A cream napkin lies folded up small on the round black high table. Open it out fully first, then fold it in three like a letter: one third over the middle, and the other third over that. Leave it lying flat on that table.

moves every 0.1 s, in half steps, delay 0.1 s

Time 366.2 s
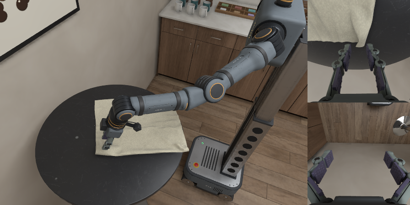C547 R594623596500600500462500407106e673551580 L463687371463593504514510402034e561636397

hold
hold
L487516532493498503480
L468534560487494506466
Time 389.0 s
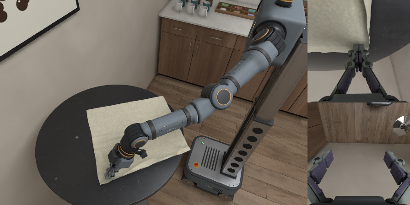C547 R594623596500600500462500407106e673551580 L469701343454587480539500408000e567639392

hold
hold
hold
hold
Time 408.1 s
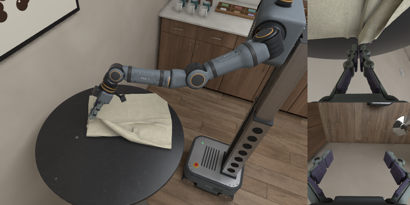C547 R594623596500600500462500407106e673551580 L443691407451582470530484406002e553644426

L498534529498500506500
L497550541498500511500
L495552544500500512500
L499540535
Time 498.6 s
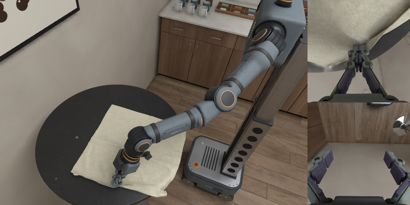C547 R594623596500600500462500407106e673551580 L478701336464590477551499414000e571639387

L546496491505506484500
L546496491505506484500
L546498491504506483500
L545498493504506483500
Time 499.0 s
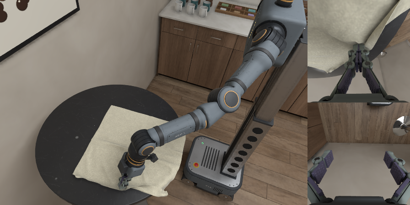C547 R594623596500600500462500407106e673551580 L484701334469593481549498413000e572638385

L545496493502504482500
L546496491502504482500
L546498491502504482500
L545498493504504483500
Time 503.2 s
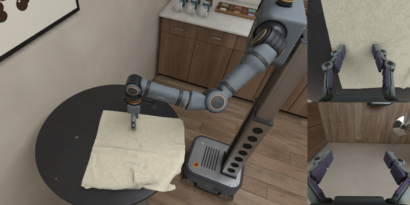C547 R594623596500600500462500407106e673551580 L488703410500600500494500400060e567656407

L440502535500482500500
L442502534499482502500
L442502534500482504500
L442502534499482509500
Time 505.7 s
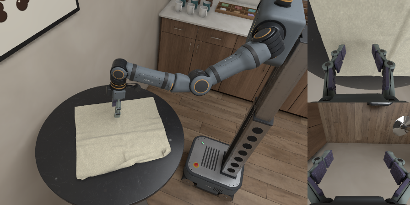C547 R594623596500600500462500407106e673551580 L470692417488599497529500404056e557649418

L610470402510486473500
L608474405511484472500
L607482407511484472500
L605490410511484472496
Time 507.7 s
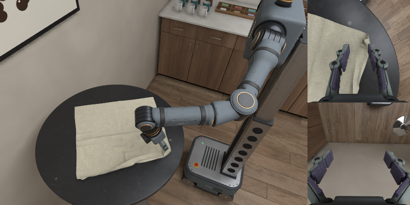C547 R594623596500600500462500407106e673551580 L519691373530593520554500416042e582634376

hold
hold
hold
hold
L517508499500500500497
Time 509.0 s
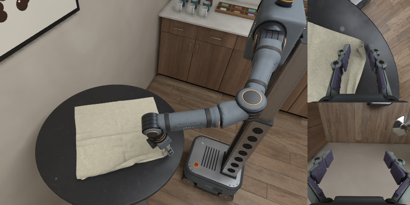C547 R594623596500600500462500407106e673551580 L525699372531593520554500416038e587629372

L506500502500500500486
hold
L504498500
hold
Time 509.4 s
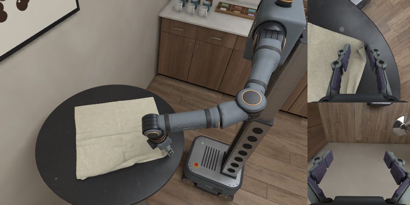C547 R594623596500600500462500407106e673551580 L526699373531593520554500416031e587629372

hold
hold
hold
hold
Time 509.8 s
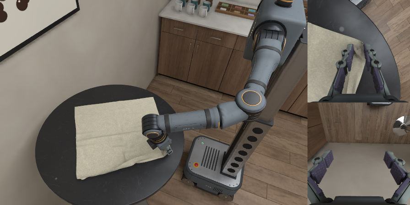C547 R594623596500600500462500407106e673551580 L526700373531593520554500416024e587629372

L504496500500500500490
L504496500500500500490
L504496500500500500490
hold
L503498502500500500495
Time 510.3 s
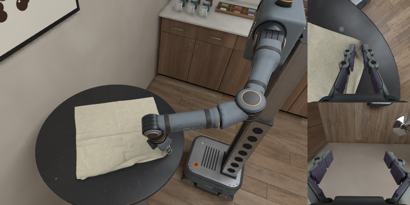C547 R594623596500600500462500407106e673551580 L526699372532593520554500416013e587629372

hold
hold
hold
hold
hold
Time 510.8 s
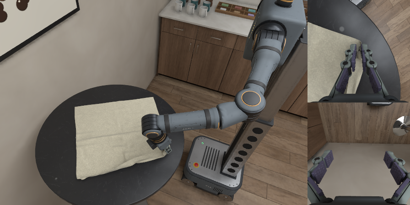C547 R594623596500600500462500407106e673551580 L526700373532593520554500416010e587630372

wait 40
L504496500500500500495
L504496500500500500495
L504496500500500500495
hold
L504498500
hold
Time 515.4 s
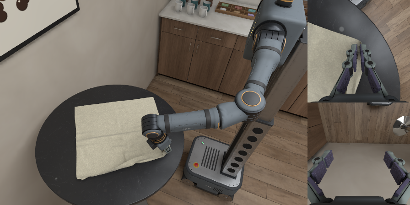C547 R594623596500600500462500407106e673551580 L526699372532593520554500416006e587630372

hold
hold
L504498500500500500490
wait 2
L503496502
hold
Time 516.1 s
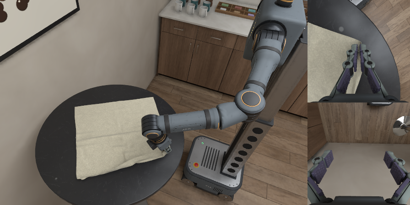C547 R594623596500600500462500407106e673551580 L526700372532593520554500416002e587630372

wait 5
L503498502
hold
hold
hold
L505476492509496501500
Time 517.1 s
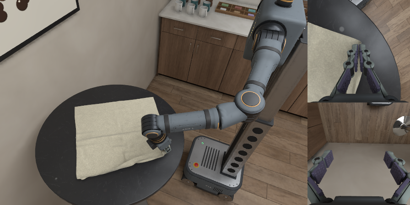C547 R594623596500600500462500407106e673551580 L526700373532593520554500416002e587631372

L507454481517494499500
L512438467527490498500
L517438459532488499500
L523458449534486503500
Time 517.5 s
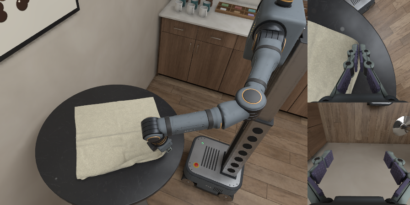C547 R594623596500600500462500407106e673551580 L526693369531590532558509419002e586627372

L528484442532484509500
L531510444527484513500
L531530451522484514500
L529542459518486516500
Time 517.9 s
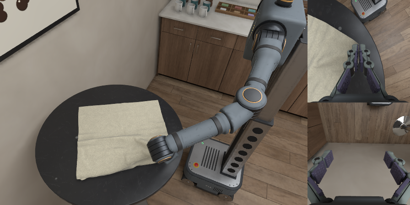C547 R594623596500600500462500407106e673551580 L530692360524585548563524426002e586627371

L525546468514488516500
L517536480
L511520490505496508500
hold
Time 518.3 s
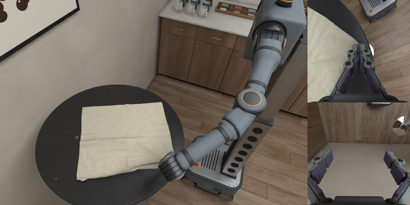C547 R594623596500600500462500407106e673551580 L532698356516583554565533431002e587630372

hold
hold
hold
L506496499498500499510
L505494496498502499514
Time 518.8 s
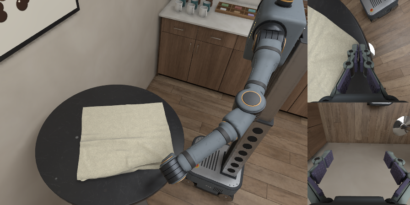C547 R594623596500600500462500407106e673551580 L533699356515583554565533431003e587630372

L506494494497502498500
L506492494497502498514
L503490495495502497500
L499482494493504496500
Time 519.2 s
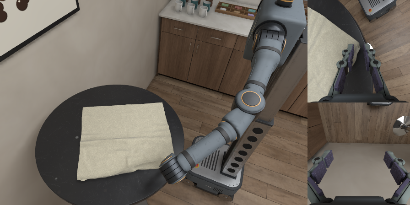C547 R594623596500600500462500407106e673551580 L533698355516583553564532430023e586630372

L487466494485510493500
L474452495478516490500
L459448505472524492500
L444454517469530497500
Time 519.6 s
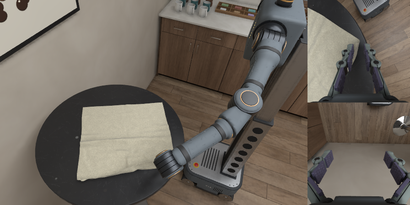C547 R594623596500600500462500407106e673551580 L530694354522586546562524425023e584630373

L435466527467534503497
L431476534466536509496
L430486538467538514500
L432494540470538517500
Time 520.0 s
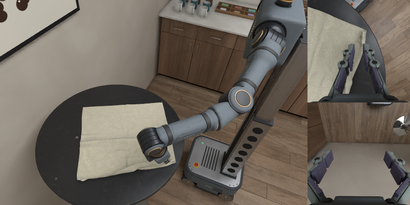C547 R594623596500600500462500407106e673551580 L521689357528592526547511413019e579632378

L434500541473538520500
L435508542475536524497
L438514541478536526500
L444520540480536528500
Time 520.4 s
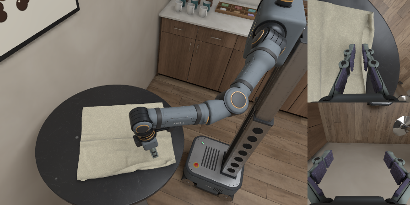C547 R594623596500600500462500407106e673551580 L509690364520598506527500404016e577637381

L462514530487526520500
L478508519
hold
hold
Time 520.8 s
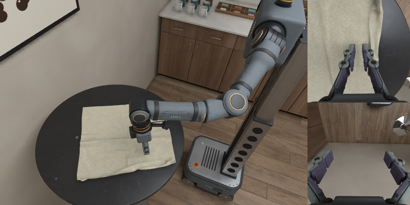C547 R594623596500600500462500407106e673551580 L504692367512599498516496401016e578639381

L502498501501502503500
hold
hold
hold
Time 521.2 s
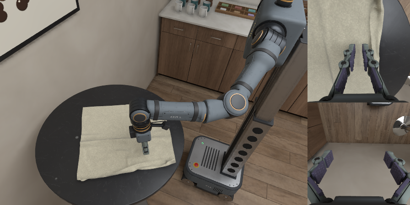C547 R594623596500600500462500407106e673551580 L503692367511599498515497401016e578638381

L525512497498504499500
L543526492498506496500
L546538491496506495500
L535540494
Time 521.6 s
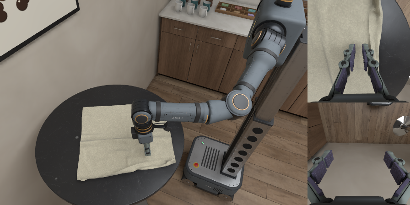C547 R594623596500600500462500407106e673551580 L507696366512599497513495401016e582637377

L520538499
L512536500500502500507
L506526499
L504514493502500501516
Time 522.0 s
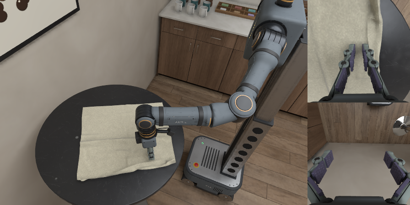C547 R594623596500600500462500407106e673551580 L509701366513599496511495401017e583638377

L505504489
L506502487503500499514
L507502485503500499500
L505502484503500499512
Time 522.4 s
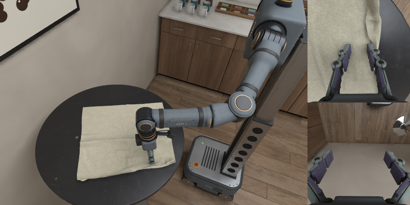C547 R594623596500600500462500407106e673551580 L510702364513599498512496401040e583638377

L505502484
L504502486502500501512
L506502487
L506504487500500500511
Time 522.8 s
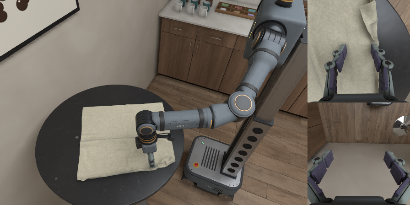C547 R594623596500600500462500407106e673551580 L510702362512599499512498401057e583638377

L507504485500500500500
L507504485500500500511
L507504485
L506504487500500500511
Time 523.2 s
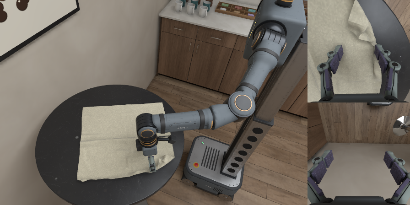C547 R594623596500600500462500407106e673551580 L510703360512599500512498401074e582638377

L506504487
L506506487500500500512
L507506485
L506506487
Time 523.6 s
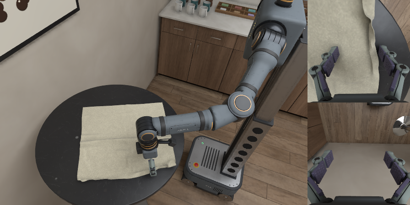C547 R594623596500600500462500407106e673551580 L510704358513599500512498401091e582638378

hold
L505502496
hold
hold
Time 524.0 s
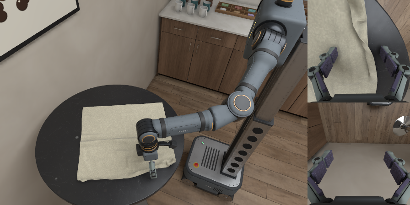C547 R594623596500600500462500407106e673551580 L511705357512599500512499401092e582638378

L504502498500500500500
hold
hold
L504500500
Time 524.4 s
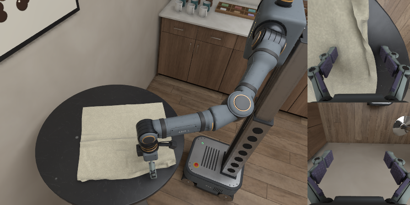C547 R594623596500600500462500407106e673551580 L511705356512599501512499401092e582638378

hold
hold
hold
hold
hold
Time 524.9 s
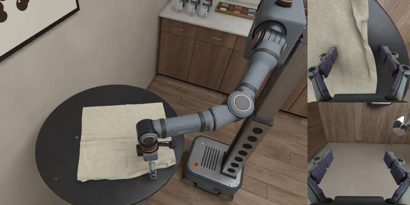C547 R594623596500600500462500407106e673551580 L511705357512599501512499401092e582638378

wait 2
L504476500498500499488
L508454503498498499467
L519440512498490492500
L535442523500482486460
L549456534501474479460
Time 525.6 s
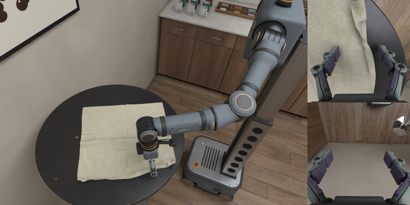C547 R594623596500600500462500407106e673551580 L511700357513599500513498401078e583635376

L561472542503468473460
L566486545504466472466
L564498541505466470479
L551512532505474477500
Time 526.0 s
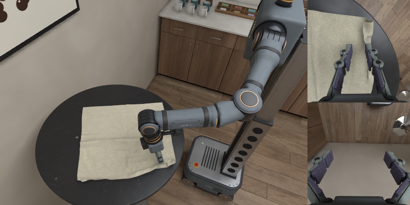C547 R594623596500600500462500407106e673551580 L518695362524597503527497404022e585631373

L534524522
L521532511503492492500
L513536506500496496508
L510526499501498498500
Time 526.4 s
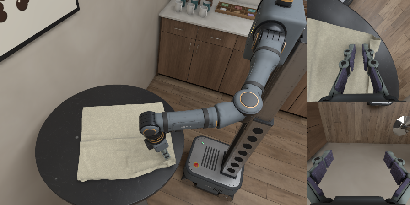C547 R594623596500600500462500407106e673551580 L524699366533594508537495407015e585634374

L508514495502498501516
L508504491
L509502489502500501511
L508502488502500501500
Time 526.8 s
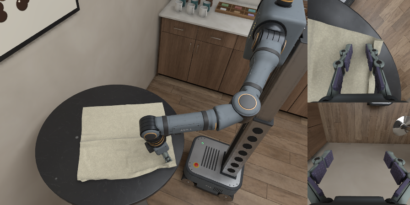C547 R594623596500600500462500407106e673551580 L525701365533594510538496408031e585635374

L508502488502500501510
L509502487
L510502488502500501511
L510502488502498501500
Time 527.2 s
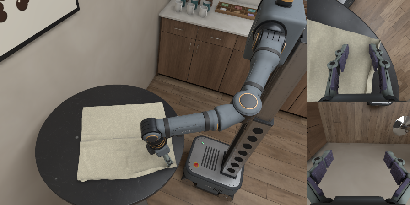C547 R594623596500600500462500407106e673551580 L526702363533594511538497407046e586634374

L510502488503498502510
L510502488
L510502488502500501510
L512504489502500501500
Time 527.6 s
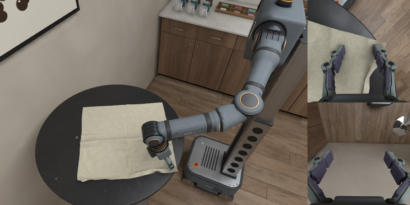C547 R594623596500600500462500407106e673551580 L527702361532594512539499408064e586632373

L511504490500500500511
L511504490
L511504490500500500510
L511504490
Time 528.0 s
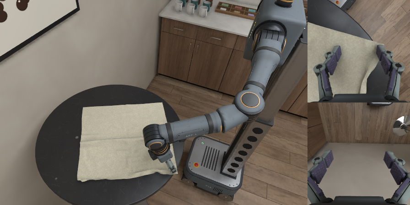C547 R594623596500600500462500407106e673551580 L528703360532594513539500408079e587632373

L511504490
L509502494
hold
hold
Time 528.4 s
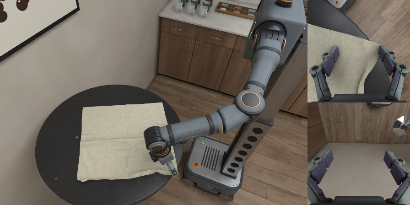C547 R594623596500600500462500407106e673551580 L529704358532594513539500408086e587631372

hold
L499478497497500501490
L489456495498504503490
L465448492495512511490
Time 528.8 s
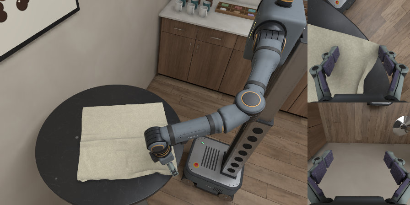C547 R594623596500600500462500407106e673551580 L528702358531594513538500408084e587629372

L442454487493520519490
L424468485491528525469
L415482481491530530460
L412490482491532532460
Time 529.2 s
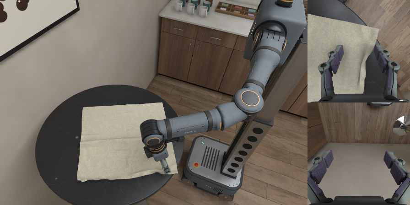C547 R594623596500600500462500407106e673551580 L518696355522597507527500404058e584632374

L416498479492532531469
L436510485494526525500
L459522490495518518500
L479532496
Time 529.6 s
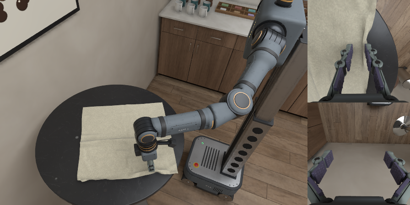C547 R594623596500600500462500407106e673551580 L507697353510600502514500401027e579636379

L492536497498504506507
L499526497
L503516495499500502514
L503504492
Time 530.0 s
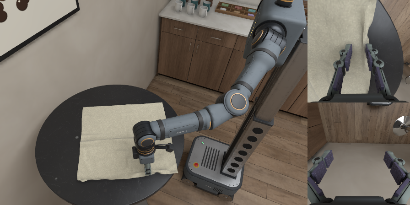C547 R594623596500600500462500407106e673551580 L506702352507600501512500401035e578638381

L504502491500500500508
L505502489500500500500
L505502489500500500509
L505502489
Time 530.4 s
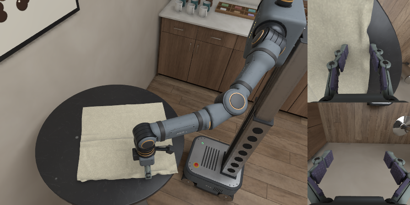C547 R594623596500600500462500407106e673551580 L506702350507600501512500401050e577638381

L505502492
L504502493
hold
hold
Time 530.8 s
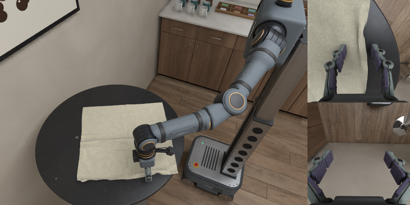C547 R594623596500600500462500407106e673551580 L506702349507600501512500401055e576638382

hold
hold
L505474503498498499497
L506448513498492499500
L508438536497478498495
